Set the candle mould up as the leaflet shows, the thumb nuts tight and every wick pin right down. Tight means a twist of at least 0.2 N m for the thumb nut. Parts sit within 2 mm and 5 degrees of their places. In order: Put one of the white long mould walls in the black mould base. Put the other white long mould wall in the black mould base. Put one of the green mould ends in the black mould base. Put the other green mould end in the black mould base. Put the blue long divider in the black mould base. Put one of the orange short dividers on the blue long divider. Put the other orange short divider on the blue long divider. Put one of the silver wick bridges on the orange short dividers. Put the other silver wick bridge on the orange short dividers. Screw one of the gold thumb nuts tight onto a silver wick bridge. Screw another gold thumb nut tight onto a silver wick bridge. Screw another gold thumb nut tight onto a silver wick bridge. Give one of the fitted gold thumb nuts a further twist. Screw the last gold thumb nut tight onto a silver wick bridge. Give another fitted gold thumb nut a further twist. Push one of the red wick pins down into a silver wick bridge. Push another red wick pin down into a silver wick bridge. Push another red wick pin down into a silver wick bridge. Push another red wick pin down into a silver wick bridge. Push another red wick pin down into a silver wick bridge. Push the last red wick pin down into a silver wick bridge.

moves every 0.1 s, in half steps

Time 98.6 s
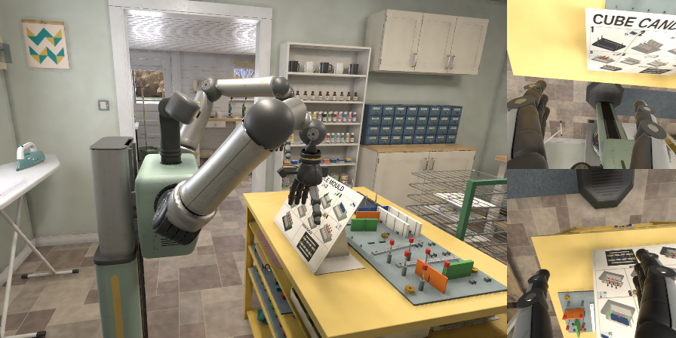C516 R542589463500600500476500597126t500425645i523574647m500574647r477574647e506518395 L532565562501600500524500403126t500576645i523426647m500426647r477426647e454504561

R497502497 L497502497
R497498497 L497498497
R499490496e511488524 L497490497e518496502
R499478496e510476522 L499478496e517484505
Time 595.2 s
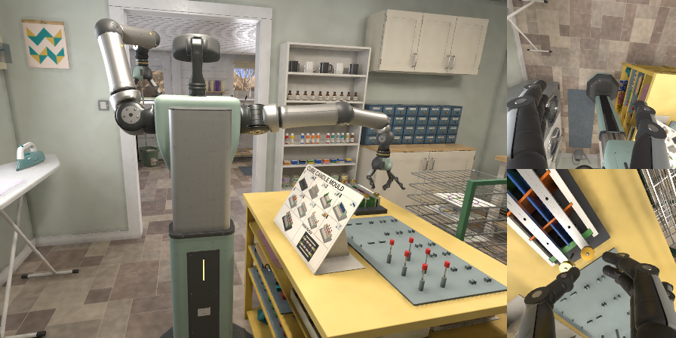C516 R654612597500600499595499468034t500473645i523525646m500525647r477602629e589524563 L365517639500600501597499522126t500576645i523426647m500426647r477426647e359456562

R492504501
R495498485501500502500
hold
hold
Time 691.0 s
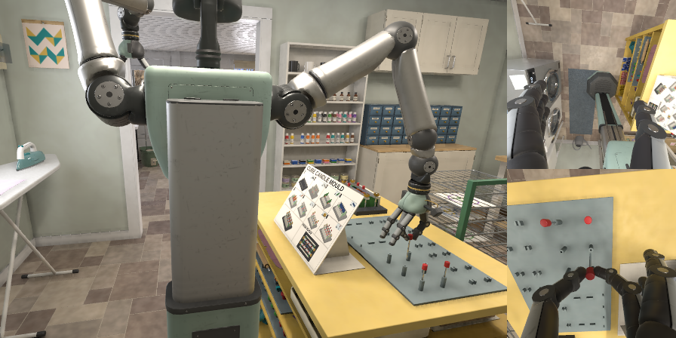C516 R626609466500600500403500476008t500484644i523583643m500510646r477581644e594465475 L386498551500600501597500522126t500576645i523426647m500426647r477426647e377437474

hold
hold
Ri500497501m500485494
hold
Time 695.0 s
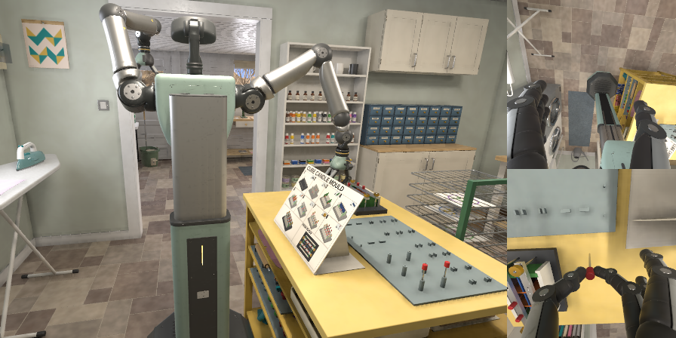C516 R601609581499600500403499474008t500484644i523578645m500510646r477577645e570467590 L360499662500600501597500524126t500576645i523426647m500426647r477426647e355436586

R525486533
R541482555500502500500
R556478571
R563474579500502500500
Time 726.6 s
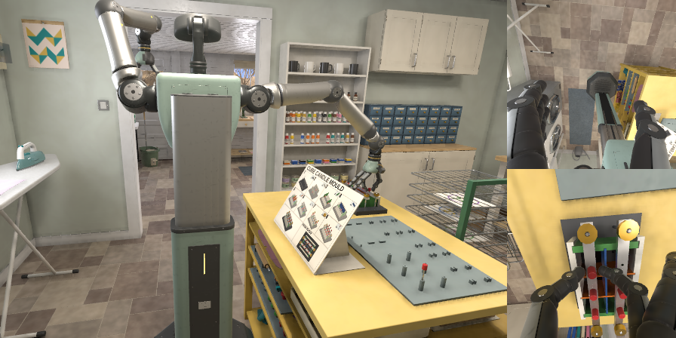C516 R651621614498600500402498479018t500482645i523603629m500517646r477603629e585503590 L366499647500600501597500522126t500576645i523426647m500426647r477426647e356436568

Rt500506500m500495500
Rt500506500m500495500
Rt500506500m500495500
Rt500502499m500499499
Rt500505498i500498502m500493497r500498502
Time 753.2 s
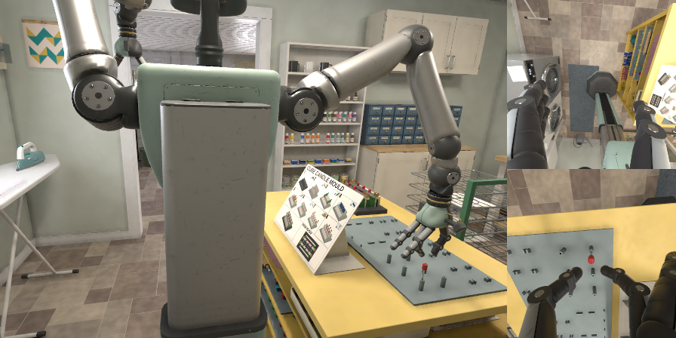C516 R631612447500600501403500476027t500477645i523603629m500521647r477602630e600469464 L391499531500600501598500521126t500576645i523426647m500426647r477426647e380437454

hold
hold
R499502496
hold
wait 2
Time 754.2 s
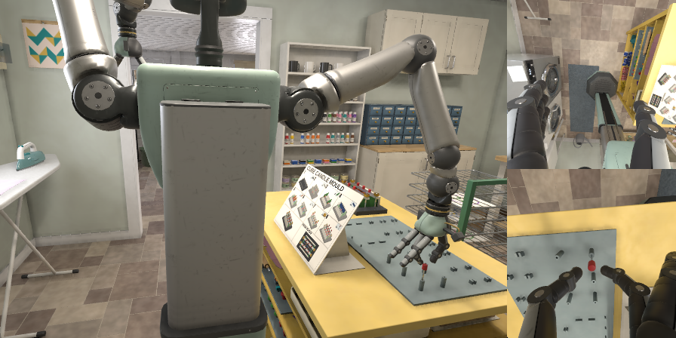C516 R631620447500600501403500476027t500477645i523603629m500521647r477602630e603475464 L391499531500600501598500521126t500576645i523426647m500426647r477426647e380437454

R497536499 L497502497
R495524498500500500500
R495512498
R497504497
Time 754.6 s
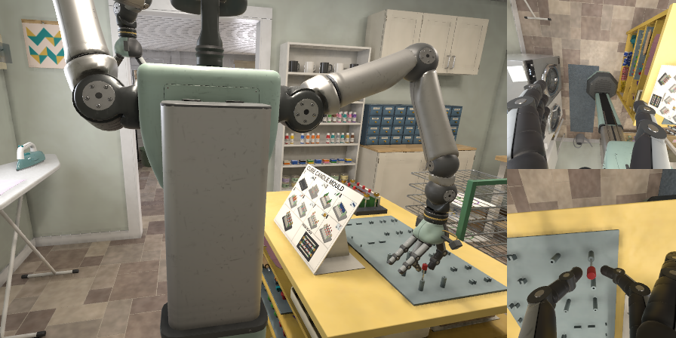C516 R631625448499600501403500476027t500477645i523603629m500521647r477602630e605480464 L391499531500600501598500521126t500576645i523426647m500426647r477426647e379437454

hold
hold
Rt500502500m500498500
Rt500505500m500495500
Rm500495500
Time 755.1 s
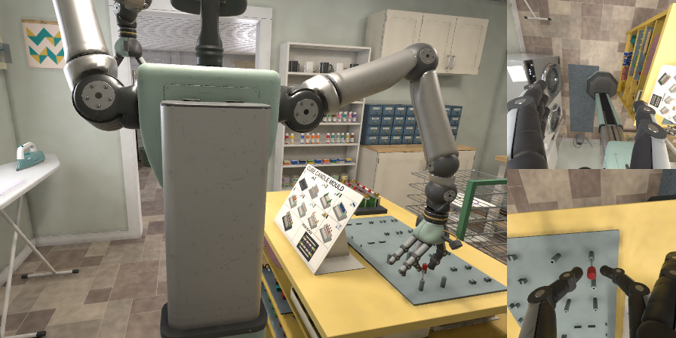C516 R631625447499600501403500476024t500478645i523603629m500520647r477602630e605480464 L391499531500600501598500521126t500576645i523426647m500426647r477426647e380437454

Rt500505500m500495500
Rt500505500m500495500
Rt500505500m500495500
Rt500505500m500495500
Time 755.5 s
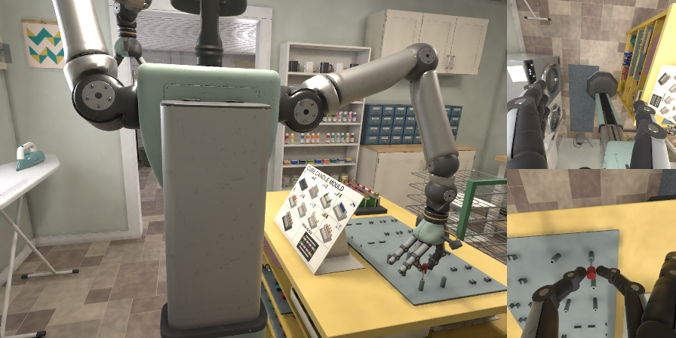C516 R631625447499600501403500476013t500484645i523603629m500514647r477602630e605480464 L391499531500600501598500521126t500576645i523426647m500426647r477426647e380437454

Rt500505500m500494500
Rt500503499m500494498
Rt500506497i500497503m500488494r500497502
Rt500510495i500493506m500483491r500493506
Rm500484492
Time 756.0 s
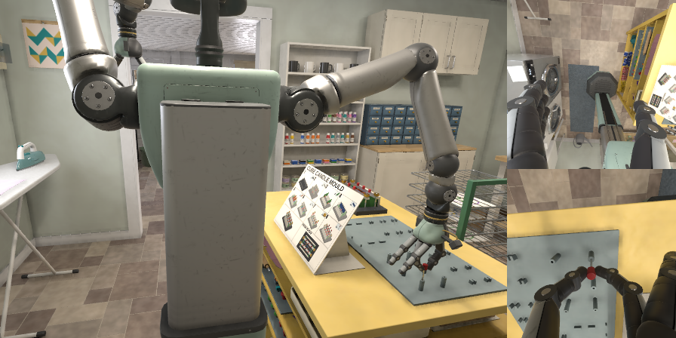C516 R631625447499600501403500476009t500485645i523600631m500512646r477599632e605480464 L391499531500600501598500521126t500576645i523426647m500426647r477426647e380437454

Rt500511495i500493505m500484493r500494505
Rt500511496i500494505r500494505
Ri500493505r500494505
Ri500493504
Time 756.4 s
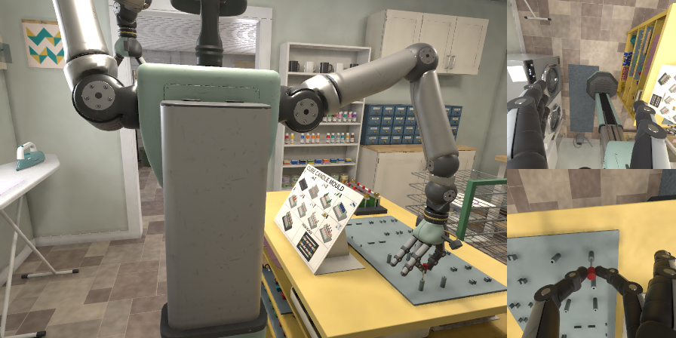C516 R631625447499600501403500476008t500486645i523593637m500512646r477593637e605480464 L391499531500600501598500521126t500576645i523426647m500426647r477426647e380437454

R497498497
R497484497i500495503r500498501
R499466496i500493504r500497502
R499446496
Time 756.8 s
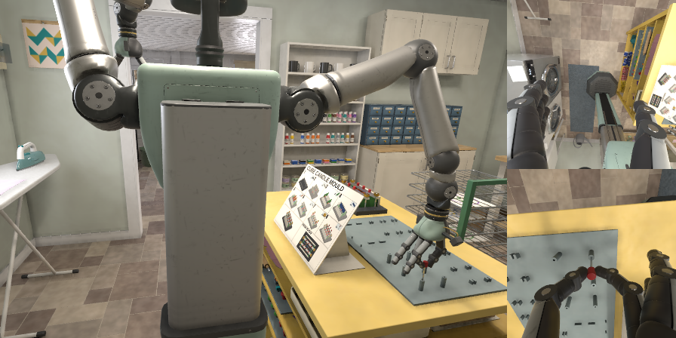C516 R631621447500600501403500476008t500486645i523585642m500512646r477589640e604477464 L391499531500600501598500521126t500576645i523426647m500426647r477426647e380437454

R497436497r500496502
R497444497i500497501r500498501
R497458497
R499478498i500498501r500498501
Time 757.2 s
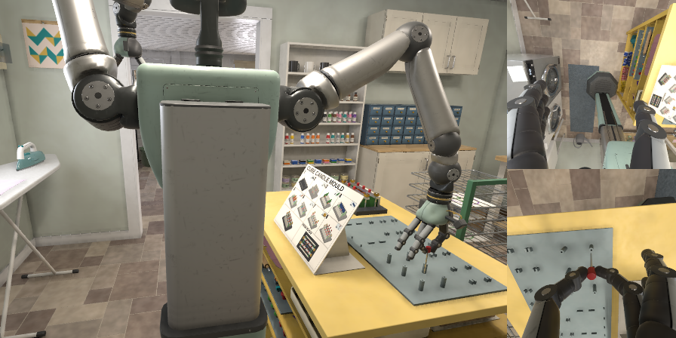C516 R631610447500600501403500476008t500486645i523580644m500512646r477585642e598467464 L391499531500600501598500522126t500576645i523426647m500426647r477426647e379437454

hold
hold
Ri500498500r500498501
hold
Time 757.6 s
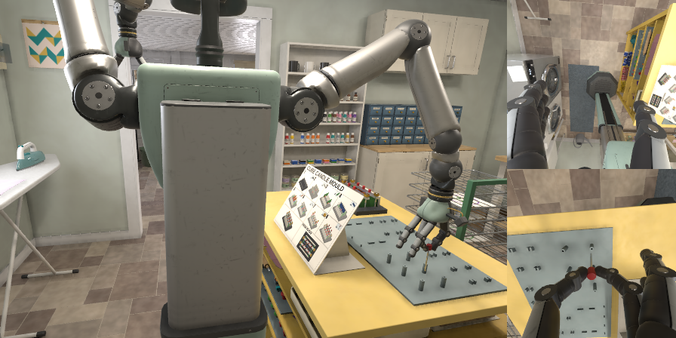C516 R631609448499600501403500476008t500486645i523578645m500512646r477583643e598466464 L391499531500600501598500521126t500576645i523426647m500426647r477426647e380437454

B503500500
Rr500498501 B509500500
B517499500
B524499501
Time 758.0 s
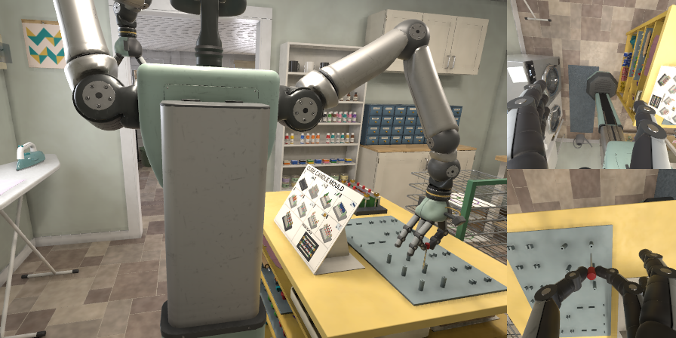C516 R630609450499600501403500476008t500486645i523577645m500512646r477582644e597466468 L391499533500600501598500521126t500576645i523426647m500426647r477426647e379437458

B530499501
B536499501
B541499502
B547499502
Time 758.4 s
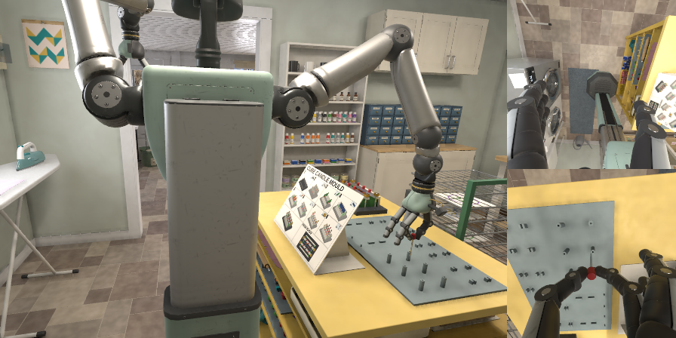C516 R627609466499600501403500476008t500486645i523577645m500512646r477581644e594466483 L387499549500600501598500522126t500576645i523426647m500426647r477426647e376437472

B551499502
B554499502
B559499502
B561498502
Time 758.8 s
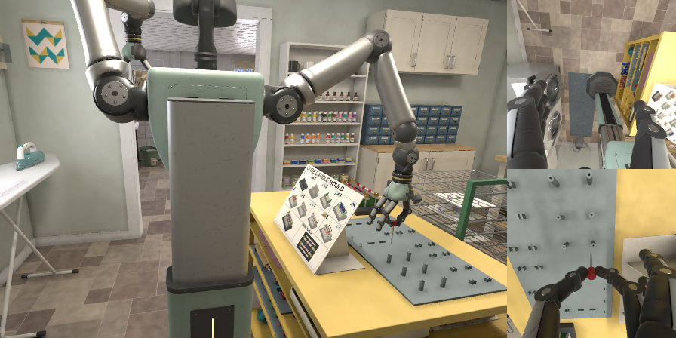C516 R622609490499600501403500475008t500486645i523577645m500512646r477581644e589466506 L382499571500600501597500522126t500576645i523426647m500426647r477426647e371437494

B563498502
B563499502
B563499502
B564499502
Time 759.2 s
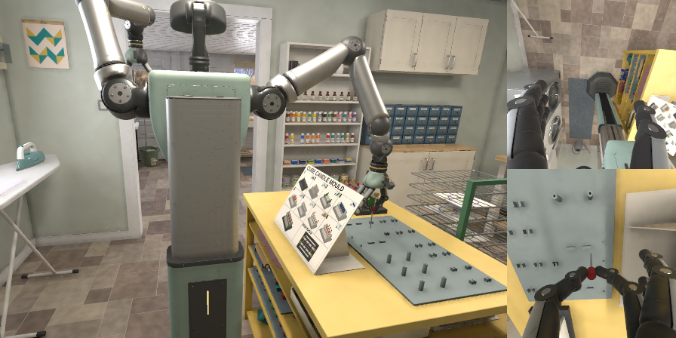C516 R615608519500600500403500475008t500486645i523577645m500512646r477581644e584467533 L373500599501600500597499523126t500576645i523426647m500426647r477426647e365437519

B562498502
B559498502
B558498502
B554499502
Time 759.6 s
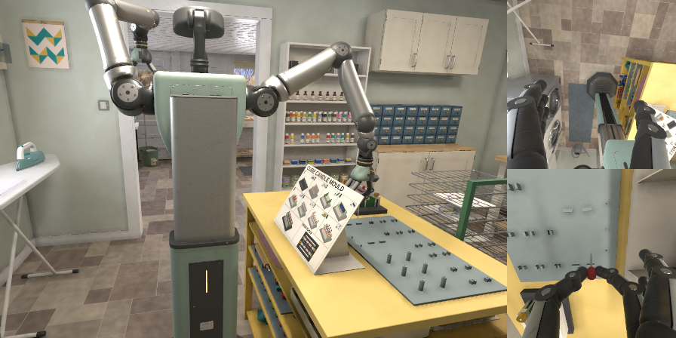C516 R611609544499600501403499474008t500486645i523577645m500512646r477581644e578468560 L370498623500600501597500523126t500576645i523426647m500426647r477426647e360436544

B549499502
B546499502
B541499501
B535499501
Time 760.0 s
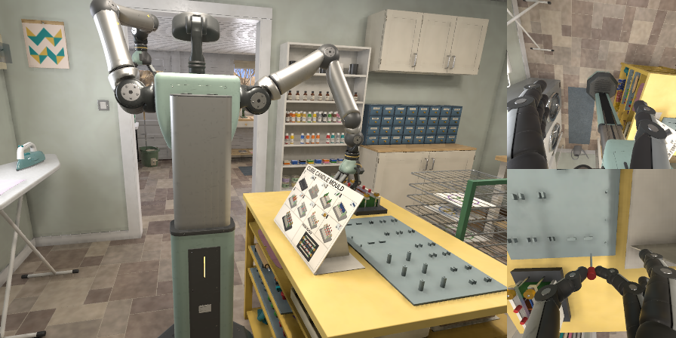C516 R606608565500600501404500474008t500486645i523577645m500512646r477581644e574468580 L364499642500600501597499524126t500576645i523426647m500426647r477426647e355436562

B528499501
B522499501
B515500500
B508500500
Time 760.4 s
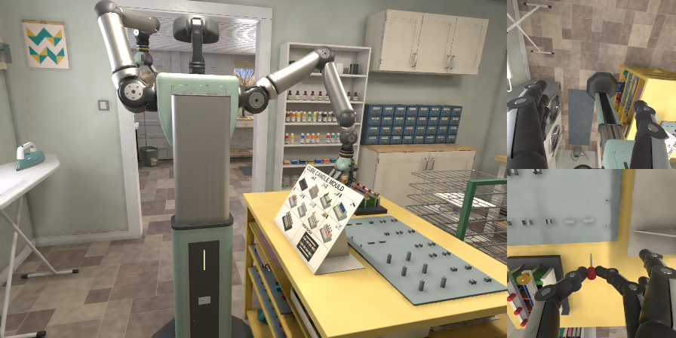C516 R604609575499600500404500474008t500486645i523577645m500512646r477581644e571468590 L362499652500600500597500524126t500576645i523426647m500426647r477426647e353436572

hold
hold
hold
hold
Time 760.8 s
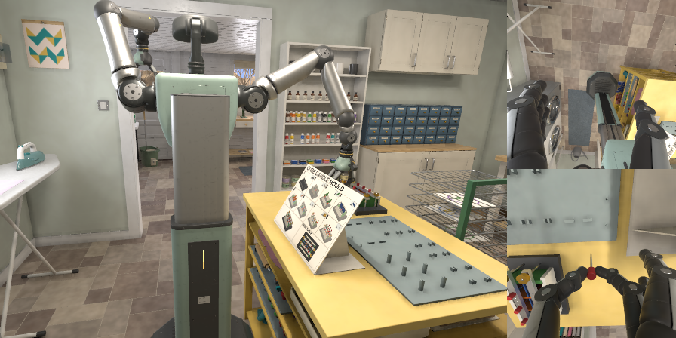C516 R604609575499600501404500474008t500486645i523577645m500512646r477581644e571468590 L362499652500600501597500524126t500576645i523426647m500426647r477426647e353436573

hold
hold
hold
hold
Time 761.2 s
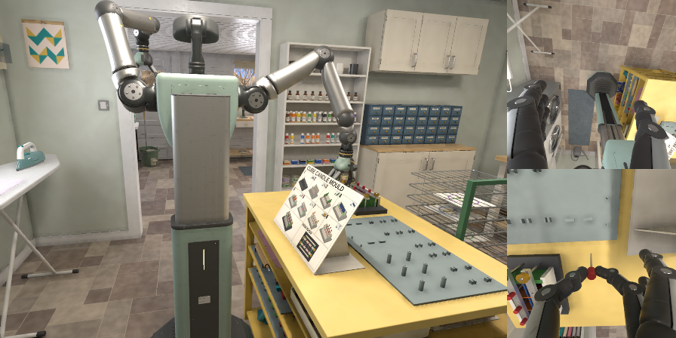C516 R604609576499600501404500474008t500486645i523577645m500512646r477581644e571468590 L361499653500600501597500524126t500576645i523426647m500426647r477426647e353437573

R498500494
hold
R506498506 L499502496
R521492522
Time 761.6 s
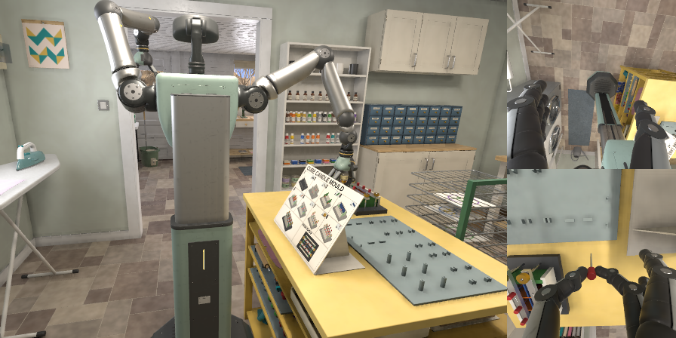C516 R604609576499600501404500473008t500486645i523577645m500512646r477581644e571468590 L362499652500600501597500524126t500576645i523426647m500426647r477426647e353437573

R541484543500502500500
R561476563500504500500
R574470575500504500500
R579468582500504500500
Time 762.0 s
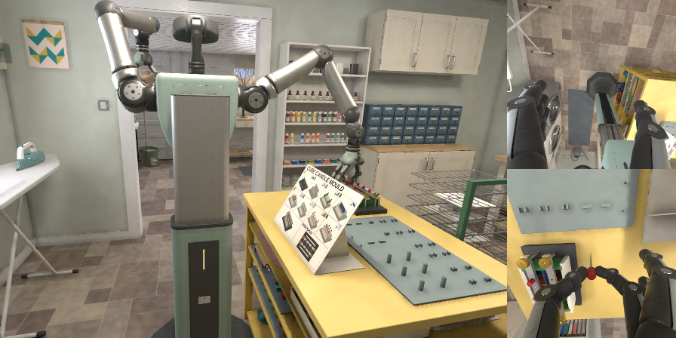C516 R617604589499600500403499476008t500486645i523577645m500512646r477581644e570467592 L361499652500600501597500524126t500576645i523426647m500426647r477426647e353437573

R578470580
R568474569499502498500
R557484558499502498500 L498502494
R548494551
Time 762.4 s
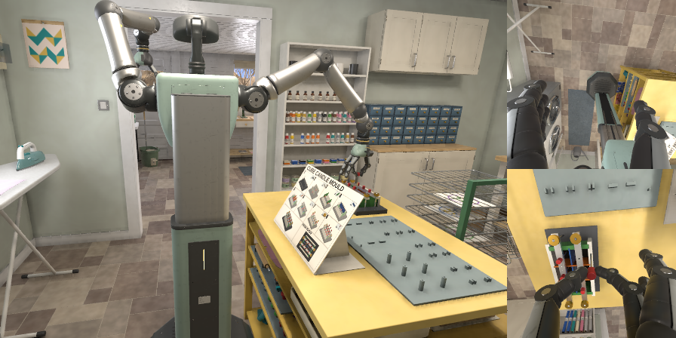C516 R632598605499600500403499478008t500486645i523577645m500512646r477581644e572471595 L362499652500600501597500524126t500576645i523426647m500426647r477426647e353437573

R537506538502502499500
R522520520
R509524507
hold
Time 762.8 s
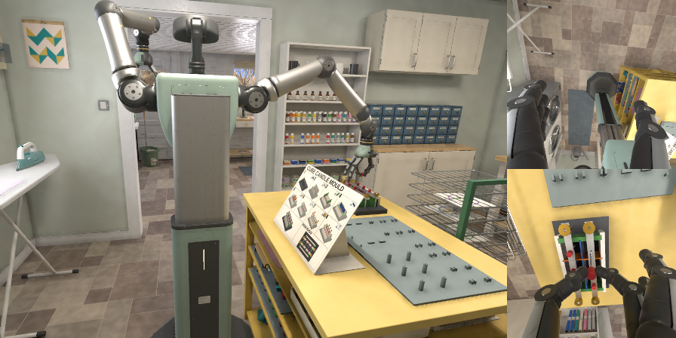C516 R638602611499600500402499479008t500486645i523577645m500512646r477581644e575477596 L362499652500600501597500524126t500576645i523426647m500426647r477426647e353437573

hold
R497498497
hold
hold
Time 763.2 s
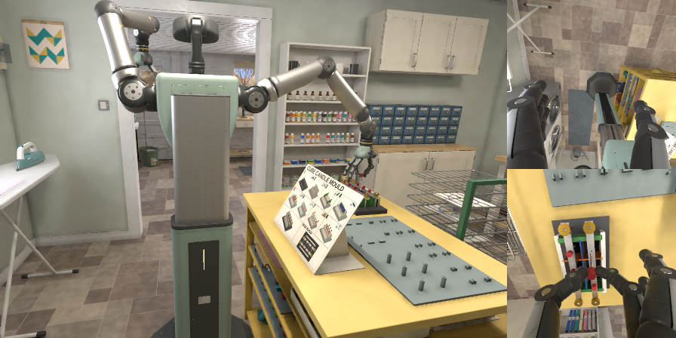C516 R638602611500600500402500479008t500486645i523577645m500512646r477581644e575477596 L361499652500600501597500524126t500576645i523426647m500426647r477426647e353437573

hold
R501510496501500502500
R500518494501500504500
R498518494
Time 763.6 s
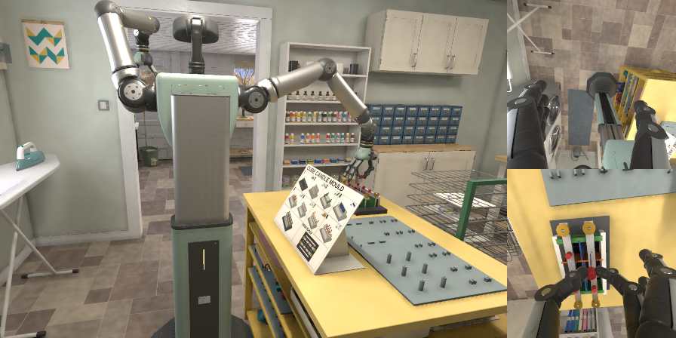C516 R638605611498600501402498479008t500486645i523577645m500512646r477581644e576480595 L362499652500600501597500524126t500576645i523426647m500426647r477426647e353437573

R496514495
R499510496
R499510496
hold
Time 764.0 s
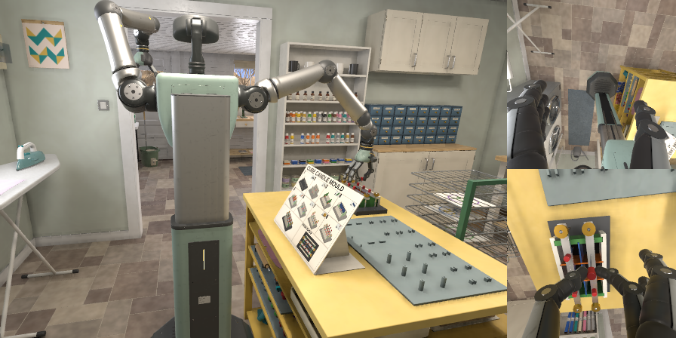C516 R638607611498600501402498479008t500486645i523577645m500512646r477581644e577482596 L362499652500600501597500524126t500576645i523426647m500426647r477426647e353437573

R497502497
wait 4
R499498496
hold
hold
R497498497
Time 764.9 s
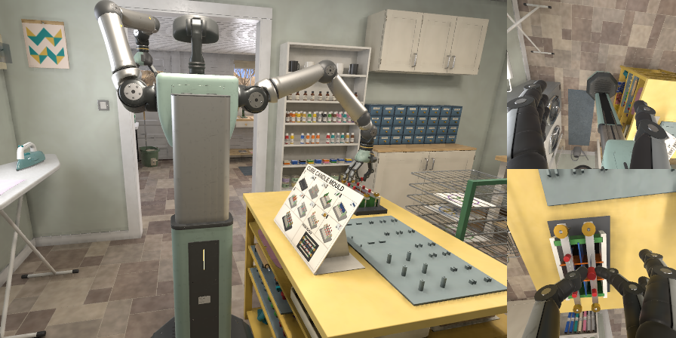C516 R638607611498600501402498479008t500486645i523577645m500512646r477581644e577482596 L362499652500600501597500524126t500576645i523426647m500426647r477426647e353437573

hold
hold
hold
R499522496
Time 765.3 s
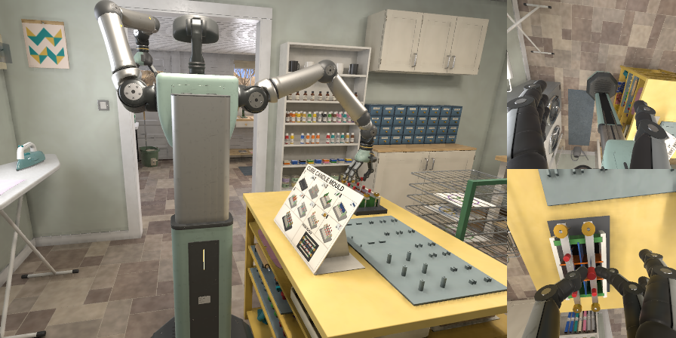C516 R638607611498600501402498479008t500486645i523577645m500512646r477581644e577482596 L362499652500600501597500524126t500576645i523426647m500426647r477426647e353437573

R499544496
R497556497
R499556496
R499546496
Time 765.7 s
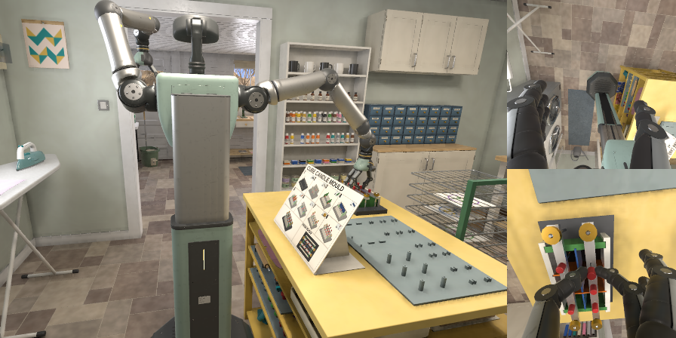C516 R638619611498600501402498479008t500486645i523577645m500512646r477581644e580490596 L362499652500600501597500524126t500576645i523426647m500426647r477426647e353437573

R497530497
R497520497
R497514497
hold
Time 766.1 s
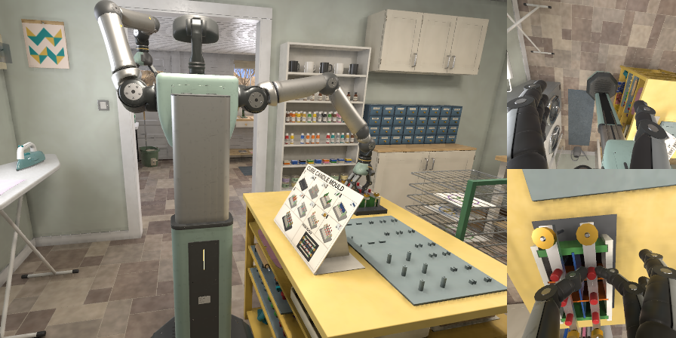C516 R638623611498600501402498479008t500486645i523577645m500512646r477581644e581494597 L362499652500600501597500524126t500576645i523426647m500426647r477426647e353437573

R499502496
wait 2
Rt500508497m500488496r500499500
Rt500503499m500496499
Rt500499500m500501500r500501500
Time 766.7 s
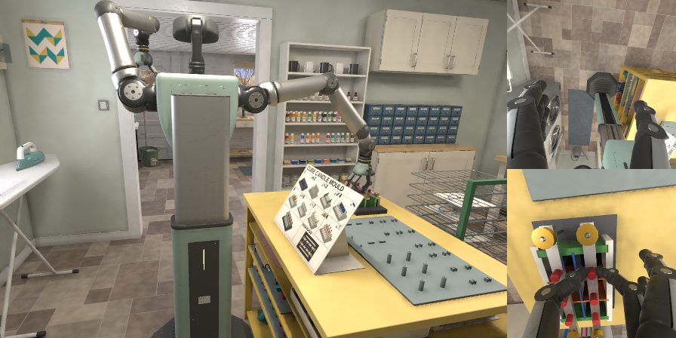C516 R638623611498600501402498479009t500486645i523577645m500513647r477580644e581495597 L362499652500600501597500524126t500576645i523426647m500426647r477426647e353437573

Rr500501500
Rt500499500
Rt500499500m500500499
Rt500497500i500503499m500503500r500502499
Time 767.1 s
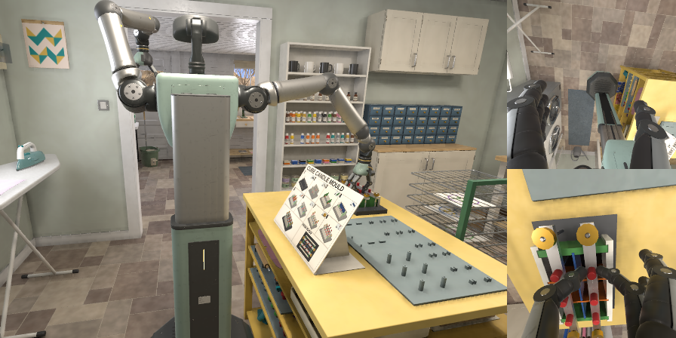C516 R638623611498600501402498479012t500484645i523577645m500514647r477581644e581495597 L362499652500600501597500524126t500576645i523426647m500426647r477426647e353437573

Rt500493500i500510495m500507500r500509495
Rt500493500i500514493r500511493
Rt500496500i500517490m500504500r500510493
Rm500501500r500508494
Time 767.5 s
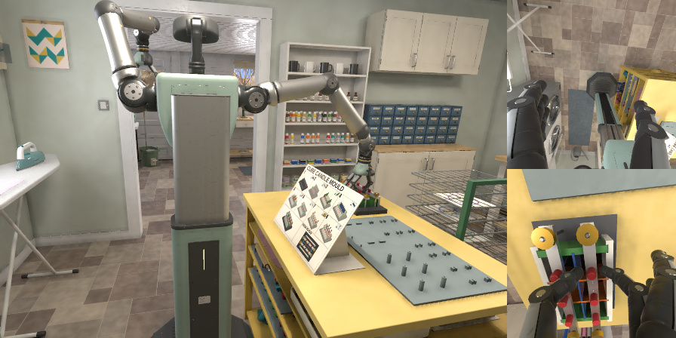C516 R638623611498600501402498479024t500478645i523593637m500520647r477592638e581495597 L362499652500600501597500524126t500576645i523426647m500426647r477426647e353437573

Ri500511492r500510492
Ri500508494r500509493
Rr500507494
R499496496
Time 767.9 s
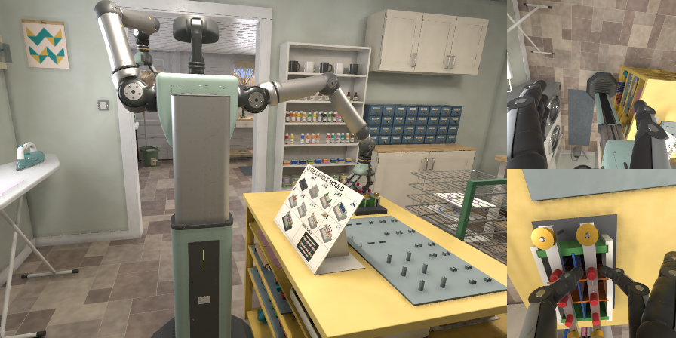C516 R638623611498600501402498479024t500478645i523602630m500520647r477601630e581495597 L362499652500600501597500524126t500576645i523426647m500426647r477426647e353437573

R499478496i500501499
R497458497
R497440497
R497430497501500502500
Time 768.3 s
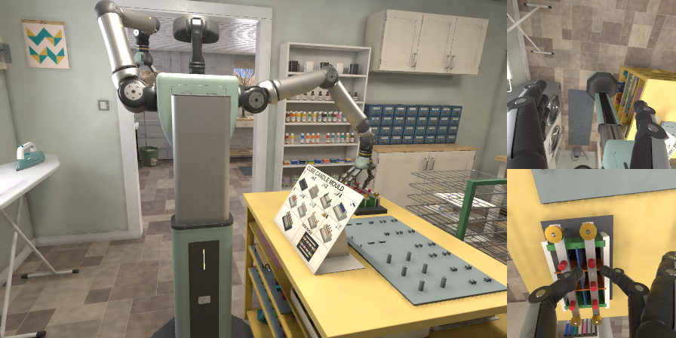C516 R638614611498600501402498479024t500478645i523601630m500520647r477602629e579488596 L362499652500600501597500524126t500576645i523426647m500426647r477426647e353437573

R499424496
R499424496i500502498
R499442496
R497462499
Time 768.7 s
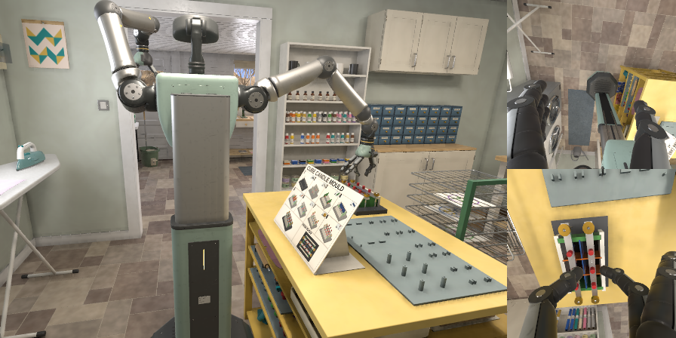C516 R638600611497600501402498479024t500478645i523601631m500520647r477602629e575477595 L361499652500600501597500524126t500576645i523426647m500426647r477426647e353437573

R499480498
R499494496
hold
hold
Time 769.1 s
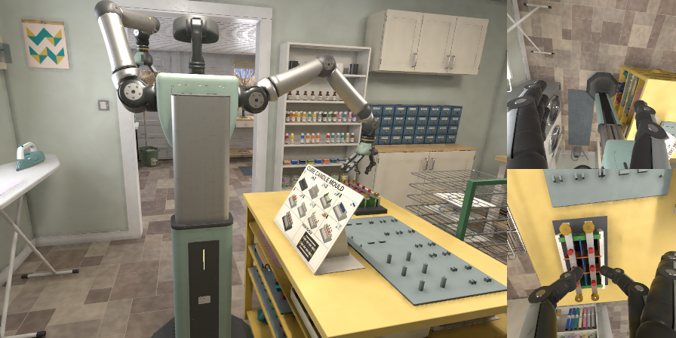C516 R638598611497600501402498479024t500478645i523601631m500520647r477602629e575476594 L362499652500600501597500524126t500576645i523426647m500426647r477426647e353437573

hold
hold
hold
hold
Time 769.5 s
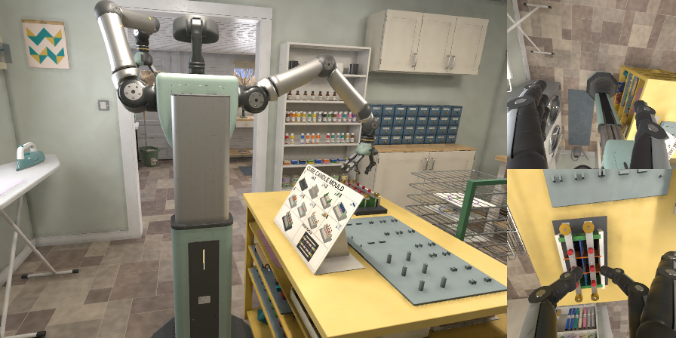C516 R638598611497600501402498479024t500478645i523601631m500520647r477602629e575476594 L362499652500600501597500524126t500576645i523426647m500426647r477426647e353437573

hold
hold
hold
hold
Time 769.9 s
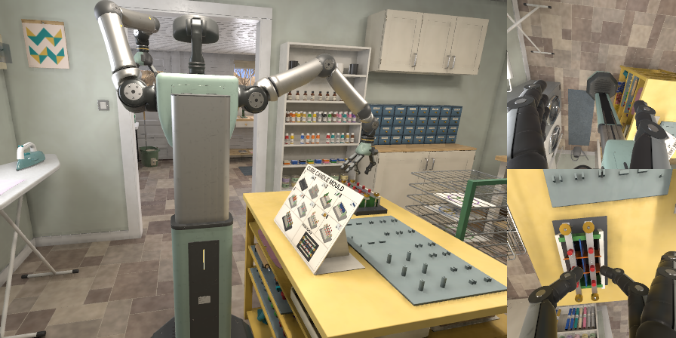C516 R638598611497600501402498479024t500478645i523601631m500520647r477602629e575476594 L362499652500600501597500524126t500576645i523426647m500426647r477426647e353437573

done
